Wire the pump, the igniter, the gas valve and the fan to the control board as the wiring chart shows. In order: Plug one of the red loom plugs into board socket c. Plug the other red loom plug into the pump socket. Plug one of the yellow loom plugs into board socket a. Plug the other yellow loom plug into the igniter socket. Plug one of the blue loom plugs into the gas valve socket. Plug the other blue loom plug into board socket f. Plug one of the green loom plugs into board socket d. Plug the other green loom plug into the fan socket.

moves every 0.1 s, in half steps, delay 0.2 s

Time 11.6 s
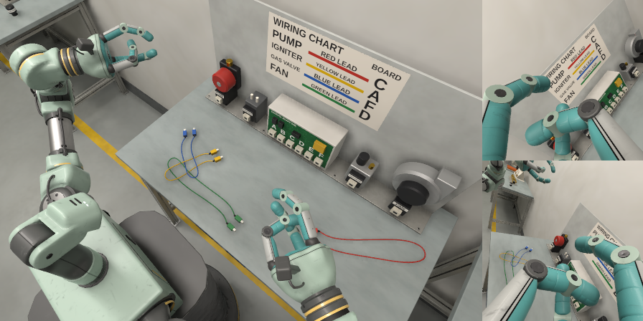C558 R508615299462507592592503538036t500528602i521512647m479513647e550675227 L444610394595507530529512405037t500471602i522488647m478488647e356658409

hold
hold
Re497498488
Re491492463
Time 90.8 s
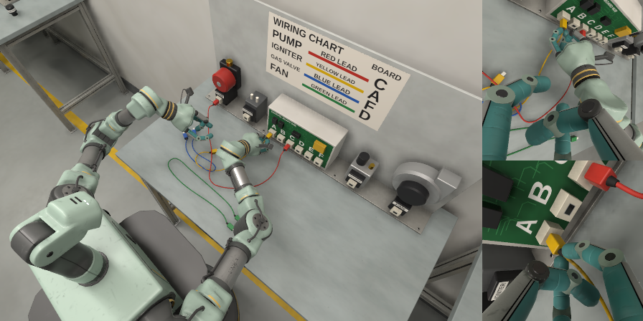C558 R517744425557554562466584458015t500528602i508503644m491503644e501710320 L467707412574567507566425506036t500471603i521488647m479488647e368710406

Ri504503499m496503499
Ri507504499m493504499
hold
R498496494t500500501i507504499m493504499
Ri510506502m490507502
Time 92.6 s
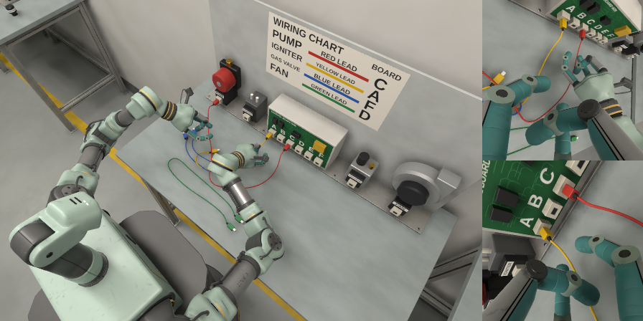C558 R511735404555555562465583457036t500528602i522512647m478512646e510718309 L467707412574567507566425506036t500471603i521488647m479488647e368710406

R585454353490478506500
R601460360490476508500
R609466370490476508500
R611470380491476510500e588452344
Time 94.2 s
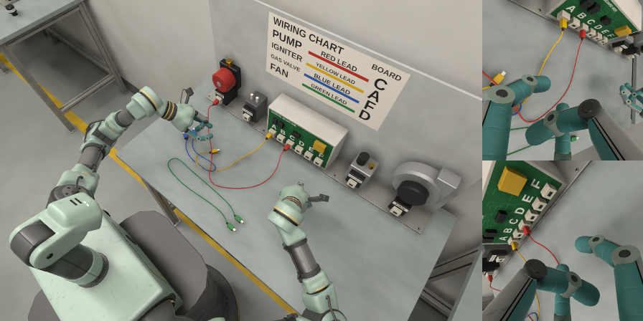C558 R541722359531567567472574439036t500528602i522512647m479512646e543710258 L467707412574567507566426506036t500471602i521488647m479488647e367710406

B503549500
R487496512 B503555500
B503555500
B503550500
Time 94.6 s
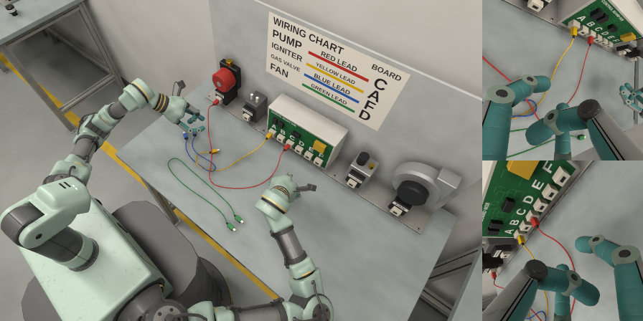C558 R528722373531567567472574439036t500528602i522512647m479512646e531710273 L454707426574567507566425506036t500472603i521488647m479488647e355710419

B503539500
B502524500
hold
hold
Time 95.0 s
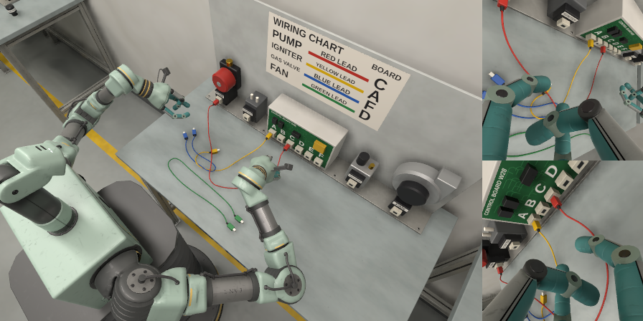C558 R517722385532567567472574439036t500528602i522512647m479512646e522710282 L443707438574566507566425506036t500471602i521488647m479488647e346710430

hold
hold
L491500506500500500500
hold
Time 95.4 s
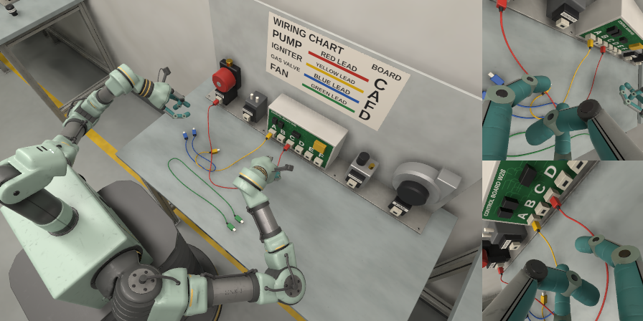C558 R518722384531567568472574440036t500528602i522512647m479512646e520710284 L444706437574567507567426506036t500471602i521488647m479488647e345710432

hold
hold
hold
hold
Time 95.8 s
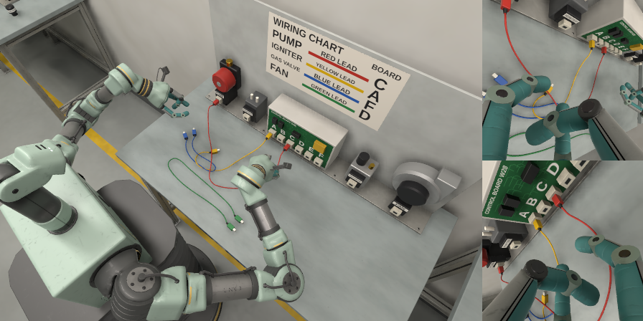C558 R517722385531567567472574439036t500528602i522512647m479512646e520710285 L443707438574567507566426506036t500472603i521488647m479488647e344710432

hold
hold
hold
R488490503 L523518487498498516500
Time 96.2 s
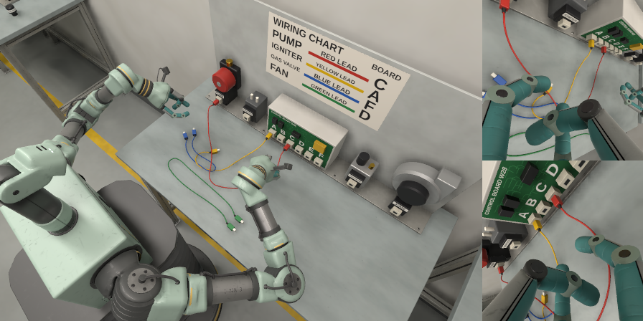C558 R518722385531567567472574439036t500528602i522512647m479512646e520710284 L443707438574567507567426506036t500471602i521488647m479488647e344710432

R477484507 L546540475495496535500
R460472514 L571562463490492560500
R453466517503498501500 L583572455487490579500
R443458519 L586572452486488592500
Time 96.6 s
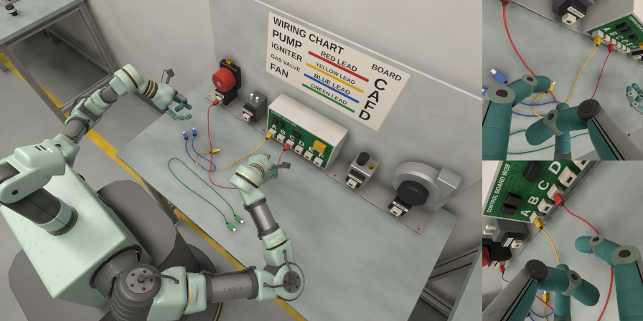C558 R515721386531567567472574439036t500528602i522512647m479512646e520710286 L447711436567574506573432508036t500472603i521488647m479488647e348709433

R440458518 L581568450486486598500
R440458518 L575564450488486598500
R446462515 L568562451489486595500
R454468514503498501500 L556560458491490579500
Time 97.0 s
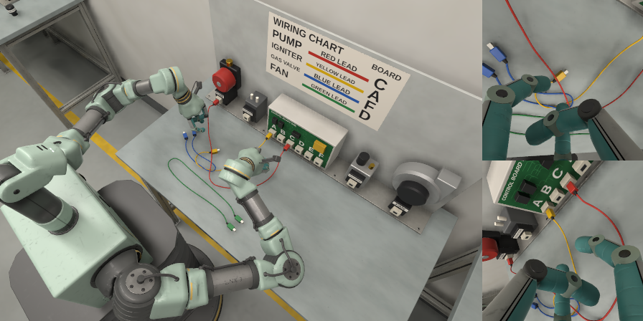C558 R507715389530566568472575440036t500528602i522512647m479512646e520707292 L459724429526597501595474517036t500471602i521488647m479488647e375695437

R463474511 L545556467494492559500
R475482508 L526538479497494536500
hold
L500506496
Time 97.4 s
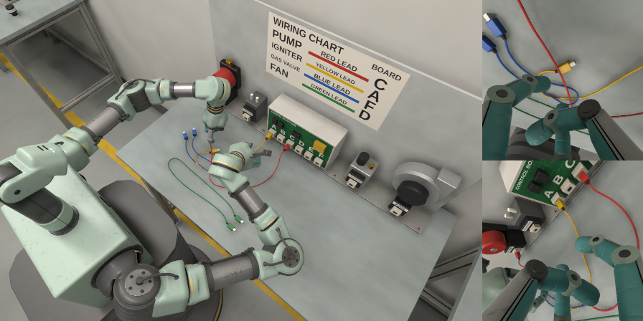C558 R501711391530566569472575441036t500528602i522512647m479512646e520703299 L467733422484599496596516522036t500472603i521488647m479488647e404683429

hold
hold
R497496499
hold
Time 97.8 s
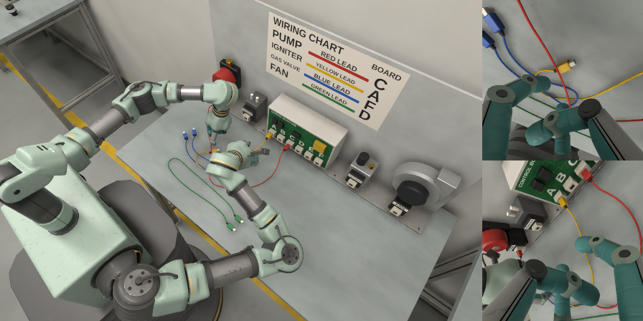C558 R500710392530566569472575441036t500528602i522512647m479512646e519702301 L468735422479598496595521524036t500471602i521488647m479488647e409683426

hold
L497498499
R496496500 L496498500
hold
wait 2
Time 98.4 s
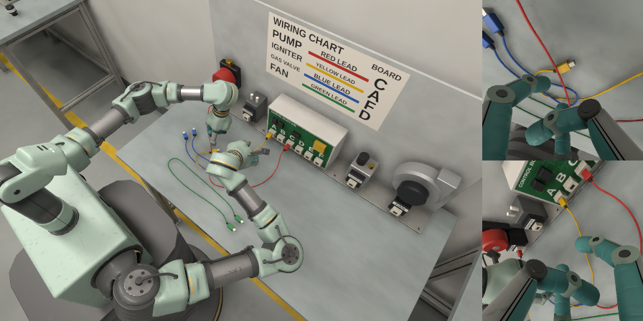C558 R500710392530566569472575441036t500528602i522512647m479512646e519702301 L468735422480598496595521524036t500471602i521488647m479488647e409683426

hold
hold
L495524498
L492552497498498501500
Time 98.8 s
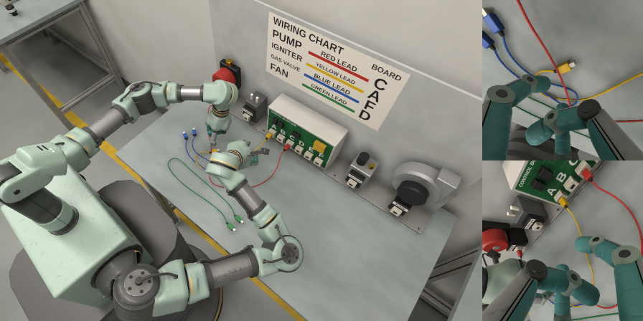C558 R500710392530566569472575441036t500528602i522512647m479512646e519702301 L468735422480598495595521524036t500472603i521488647m479488647e409683426

L490582497
L490594497497496499500
L492588497e497582482
L495574498e499568481
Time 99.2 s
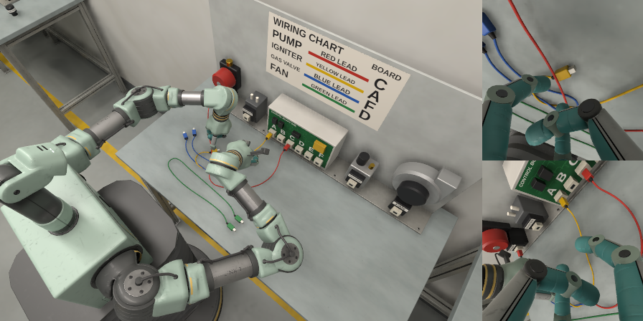C558 R499710392530566569472575441036t500528602i522512647m479512646e519702301 L467745422479598494595522524036t500471603i521488647m479488647e408690426

L497546497
L499524498502500499500
hold
hold
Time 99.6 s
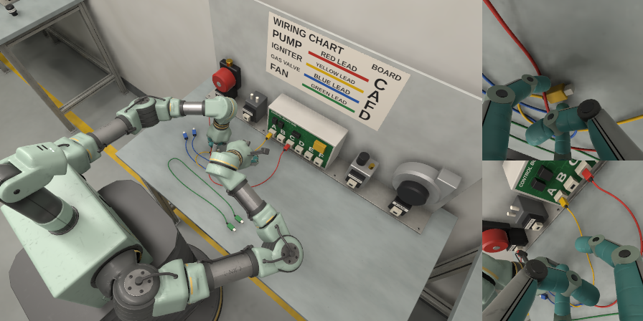C558 R499710392530566569472575441036t500528602i522512647m479512646e519702301 L467755421480598494594521525036t500471603i521488647m479488647e408698424

hold
hold
hold
Li492505500m508504500
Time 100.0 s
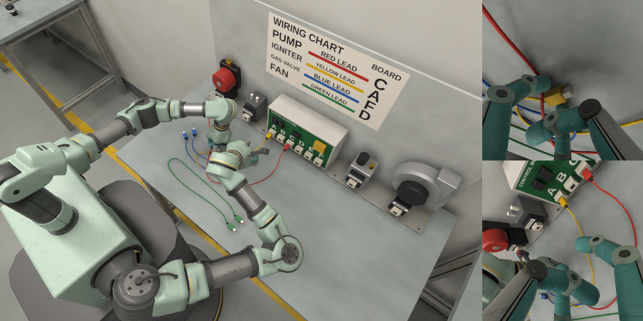C558 R499710392530566569472575441036t500528602i522512647m479512646e519702301 L467755421480598494594521525036t500472603i521488647m479488647e408699423

L497496497i493504501m507504501
Li493504501m507504501
Li491505499m509505499
Li491505498m510506497
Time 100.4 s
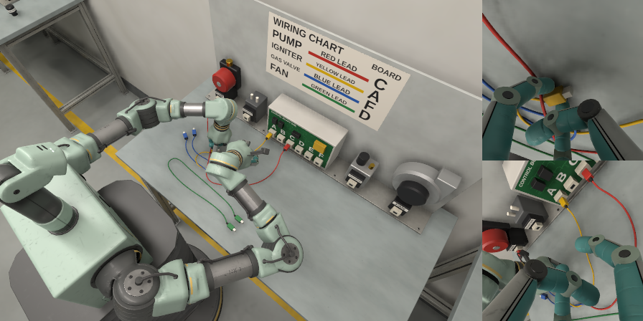C558 R500710392530566569472575441036t500528602i522512647m479512646e519702301 L467755421480598494594521525027t500471602i516491648m485491648e408699424

L497498499i490506498m511506497
Li489505497m512505496
Lm512503496
Lm512502496
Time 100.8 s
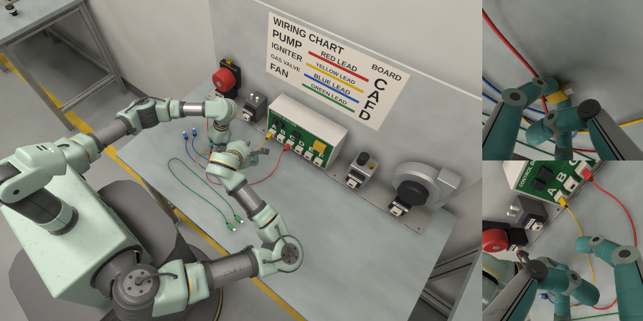C558 R499710392530566569472575441036t500528602i522512647m479512646e519702301 L467755421480598494594521525023t500472603i514494650m486495649e408699424

hold
hold
Lm512501495
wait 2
L519496503501500493500
L539490510504500488500
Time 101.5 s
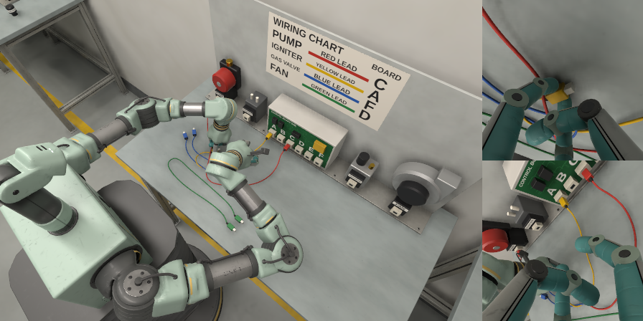C558 R499710392530566569472575441036t500528602i522512647m479512646e519702301 L467755421480598494594521525023t500472603i514494650m487495649e408699424

L557486513504500483500
L562482516505500481500
L564478515505500481500
L558476515505500481500
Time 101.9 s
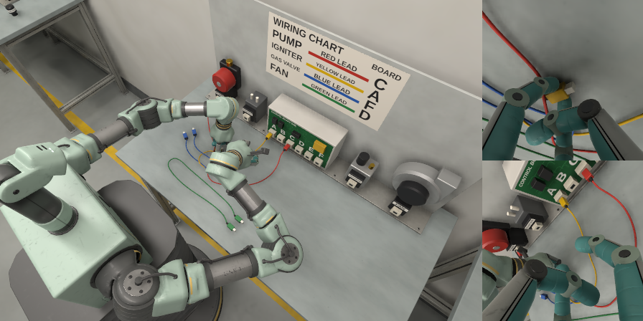C558 R500710392530566569472575441036t500528602i522512647m479512646e519702301 L471754423484599495595517525023t500471602i514495650m487495649e410699422

L541480509
L522486506
hold
hold
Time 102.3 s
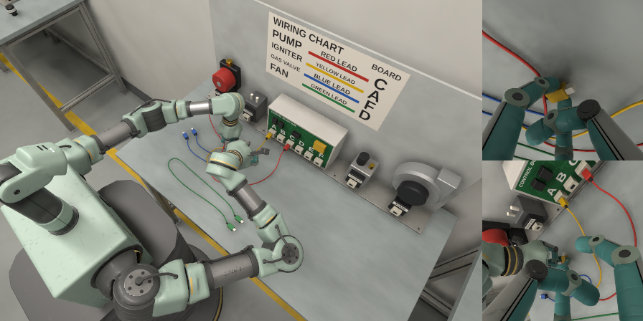C558 R500710392530566569472575441036t500528602i522512647m479512646e519702301 L481752425493600497596507526022t500472603i514495650m487495649e415698419

hold
hold
L495482498507500480500
L492464497511500459500
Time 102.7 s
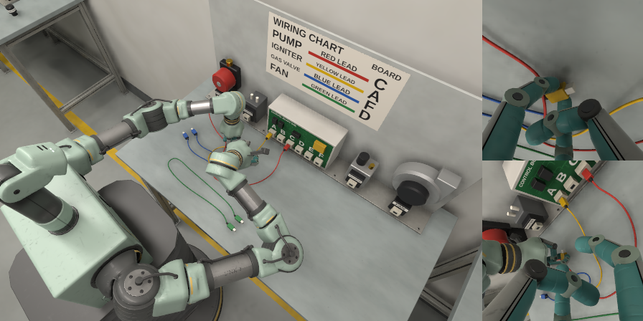C558 R500710392530566569472575441036t500528602i522512647m479512646e519702301 L483751426495600498596506526023t500471603i514495650m487495649e415698418

L488450496517500441500
L485440495518500432500
L485440495518500428500
L487438494517502426500
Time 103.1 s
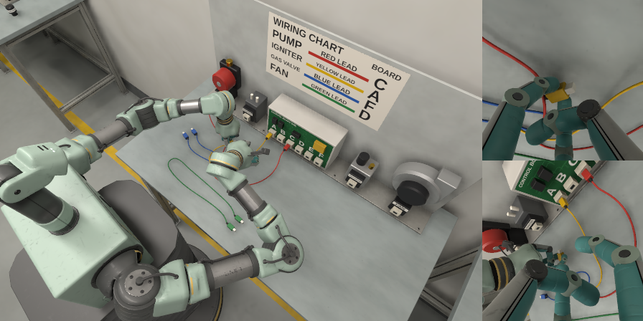C558 R500710392529566569472575441036t500528602i522512647m479512646e519702301 L483747426515599504596485525023t500471603i514495650m487495649e407701424

L487440494517502426500e395578506
L487440494518502428500
L490438496518500437500
L492438497515500446500
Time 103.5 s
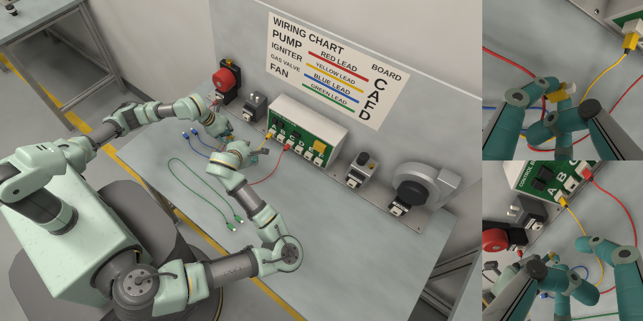C558 R499710392530566569472575441036t500528602i522512647m479512646e519702301 L482736425555582514580443521023t500471603i514495650m487495649e385713428

L495450498509500464500
L497470497
hold
hold
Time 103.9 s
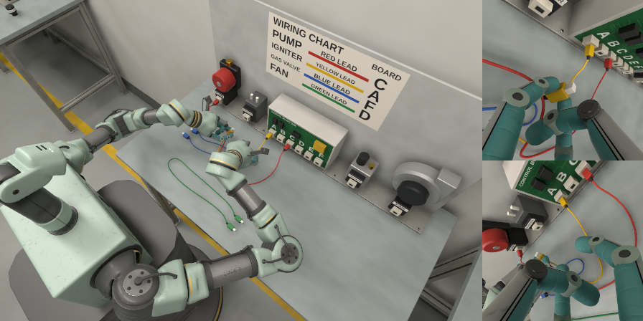C558 R499710392530566569472575441036t500528602i522512647m479512646e519702301 L481728425572566519564425517023t500471602i514495650m487495649e377719427

hold
hold
R488490503 L498486501481500497500
R475484508e492496527 L500476504461502494500
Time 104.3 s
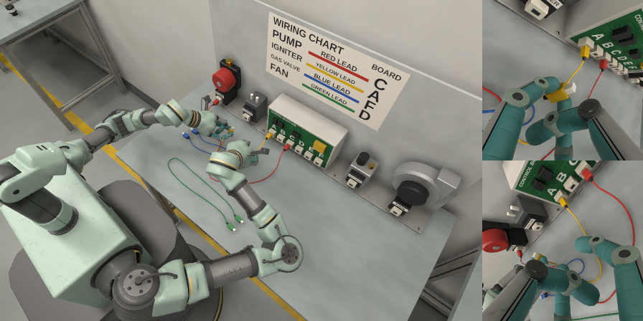C558 R499710392530566569472575441036t500528602i522512647m479512646e519702301 L481728425573566519563425517023t500471602i514495650m487495649e376719427

R461476516 L502468510438504491500
R450472525502500499500 L503468512421506487500
R443468534 L503472514412506486500e488502503
R439470542503498501500 L502476516407506484500
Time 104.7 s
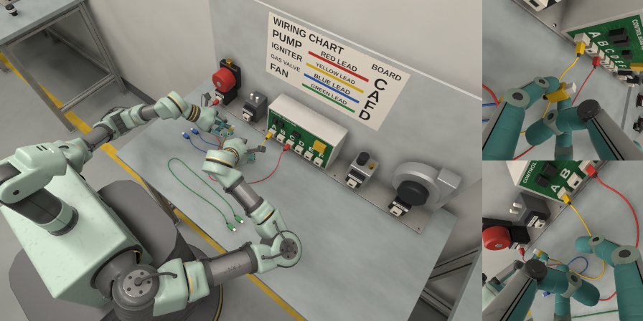C558 R495707394530565570472576441036t500528602i522512647m479512646e518700306 L482724426576565501561429535023t500471602i515495650m487495649e374717429

R440474550 L504480516407506484500
R445482557503498501500 L504484516406504482500
R454494562503498501500e461506563 L506488515407504484500
R465504564e460518555 L505492513407504484500
